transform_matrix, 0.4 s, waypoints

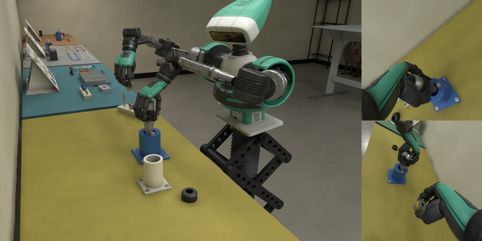R 492 -176 1092, -1 -1 -100, 58 82 -1, 21, tips 16 28 124, 23 64 126, 3 64 126, -12 56 122, -27 58 109. L 492 65 1033, -1 0 -100, -100 -4 1, 55, tips 16 -13 125, 21 -82 125, 4 -83 126, -12 -75 122, -27 -77 109. Base. Camera 851 1095 1443, -40 -84 -37, -91 42 2
right matrix: -0.816 0.578 -0.008 0.492 0.578 0.816 -0.007 -0.176 0.003 -0.011 -1.000 1.092; gripper: 0.021; thumb: 0.016 0.028 0.124; index: 0.023 0.064 0.126; middle: 0.003 0.064 0.126; ring: -0.012 0.056 0.122; little: -0.027 0.058 0.109
left matrix: 0.040 -0.999 -0.010 0.492 -0.999 -0.040 -0.001 0.065 0.000 0.010 -1.000 1.033; gripper: 0.055; thumb: 0.016 -0.013 0.125; index: 0.021 -0.082 0.125; middle: 0.004 -0.083 0.126; ring: -0.012 -0.075 0.122; little: -0.027 -0.077 0.109
base: 0.000 0.000 0.000

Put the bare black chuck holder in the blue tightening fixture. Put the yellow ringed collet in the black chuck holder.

right matrix: -0.817 0.577 0.002 0.490 0.577 0.817 -0.002 -0.178 -0.003 0.000 -1.000 1.094; gripper: 0.006; thumb: 0.017 0.054 0.115; index: 0.020 0.045 0.119; middle: 0.004 0.053 0.122
left matrix: 0.009 -1.000 -0.006 0.491 -1.000 -0.009 -0.004 0.065 0.004 0.006 -1.000 1.018; gripper: 0.040; thumb: 0.019 -0.057 0.110; index: 0.020 -0.055 0.120; middle: 0.004 -0.068 0.122; ring: -0.012 -0.073 0.122; little: -0.027 -0.078 0.109
